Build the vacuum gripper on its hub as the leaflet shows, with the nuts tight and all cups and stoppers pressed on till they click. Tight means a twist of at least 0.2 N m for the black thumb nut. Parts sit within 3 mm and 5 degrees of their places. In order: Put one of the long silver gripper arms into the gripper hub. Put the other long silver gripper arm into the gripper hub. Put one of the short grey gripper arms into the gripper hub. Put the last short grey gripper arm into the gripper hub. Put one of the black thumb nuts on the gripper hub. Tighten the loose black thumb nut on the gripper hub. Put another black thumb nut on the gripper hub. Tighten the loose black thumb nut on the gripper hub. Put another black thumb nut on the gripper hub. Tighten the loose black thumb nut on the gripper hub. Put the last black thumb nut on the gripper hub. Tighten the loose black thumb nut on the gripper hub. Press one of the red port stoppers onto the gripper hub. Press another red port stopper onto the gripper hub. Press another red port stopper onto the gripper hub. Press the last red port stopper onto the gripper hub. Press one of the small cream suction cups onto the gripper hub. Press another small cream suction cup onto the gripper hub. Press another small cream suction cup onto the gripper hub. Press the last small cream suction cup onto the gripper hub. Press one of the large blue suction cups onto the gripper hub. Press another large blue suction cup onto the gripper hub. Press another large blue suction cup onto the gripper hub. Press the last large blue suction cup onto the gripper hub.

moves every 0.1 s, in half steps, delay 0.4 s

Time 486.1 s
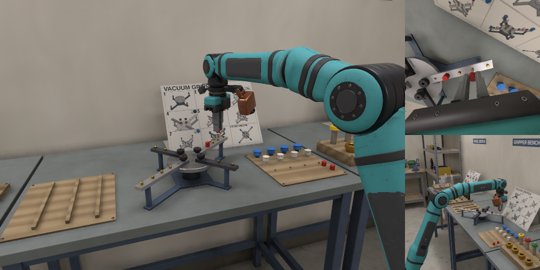C518 R515575496500600500557500582015

R500522498
R500520498
R500520498
R502520498
hold
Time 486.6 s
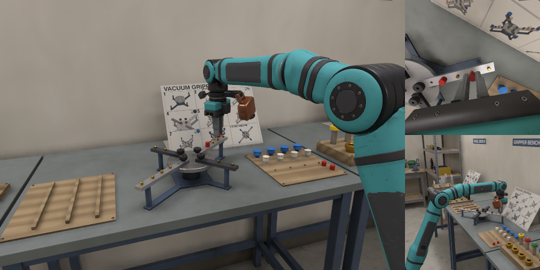C518 R515580497500600500557500582015

hold
hold
R502500498
R502496498
R502494498
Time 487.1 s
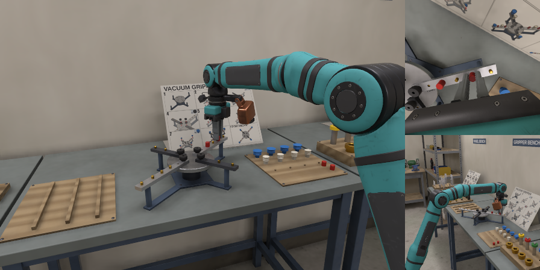C518 R515583497500600500557500582015

hold
hold
R502494498500500500514
R502494498500500500512
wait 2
R502496500
R502482498
R504466498
R518454493500502500500
R541454487500504500500
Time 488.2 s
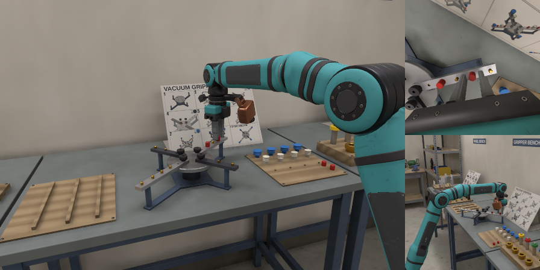C518 R515582497500600500557500582027

R582474477500510500500
R620498468500514500503
R647518461500516500500
R659524456500516500496
R661526456500518500500
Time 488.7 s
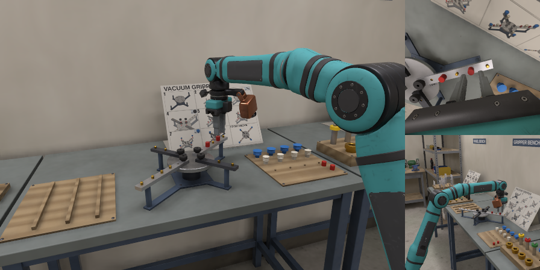C518 R517577496500600500558500581027

R661528454500518500500
R661528456500518500500
R661528454500518498500
R661528456500518498500
R661528454500518498500
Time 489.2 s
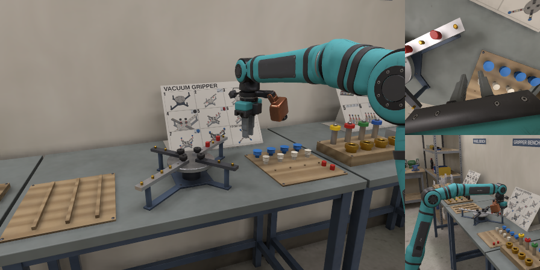C518 R545579489500600500566500575026

R657528456500518498500
R651528458500518498500
R633526462500516498500
R610524469500514498500
R578522477500512498500
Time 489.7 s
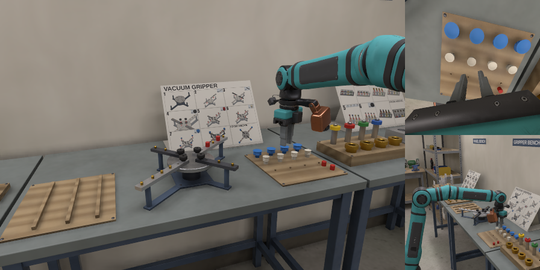C518 R578585481499600500575501566026

R549520485
R525516492
R510508497500502498500
hold
hold
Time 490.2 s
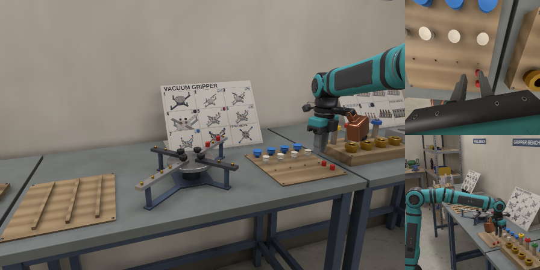C518 R604591475499600500582501557026

hold
hold
hold
R496496498
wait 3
R498498498
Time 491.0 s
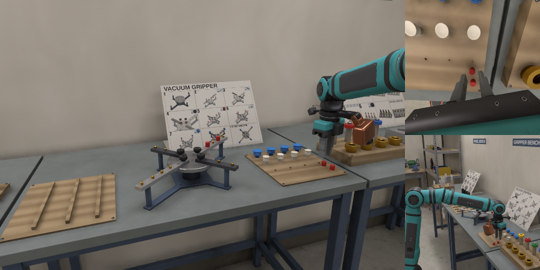C518 R607594474500600500583500555026

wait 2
R498512496
R500526496498500500500
R500536496
R500534498
R500526498
R500516498
